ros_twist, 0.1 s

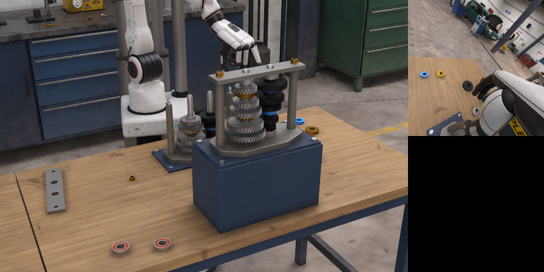R 424 310 1075, -1 -1 -100, 60 80 -1, 70, tips 22 21 177, 33 113 178, 9 112 178, -14 57 94, -30 56 85. Base. Camera 2159 -73 1676, -90 13 -43, 16 99 -2

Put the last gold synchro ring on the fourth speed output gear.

twist: {linear: {x: -0.034, y: 0.197, z: -0.039}, angular: {x: 0.02, y: -0.02, z: -0.16}}
gripper: {position: 0.051}
thumb: {thumb_x: 0.000, thumb_y: -0.032, thumb_z: 0.001}
index: {index_x: 0.006, index_y: 0.011, index_z: 0.001}
middle: {middle_x: 0.000, middle_y: 0.000, middle_z: 0.000}
ring: {ring_x: 0.000, ring_y: 0.000, ring_z: 0.000}
little: {little_x: 0.000, little_y: 0.000, little_z: 0.000}
cmd_vel: {linear: {x: 0.000, y: 0.000}, angular: {z: 0.00}}
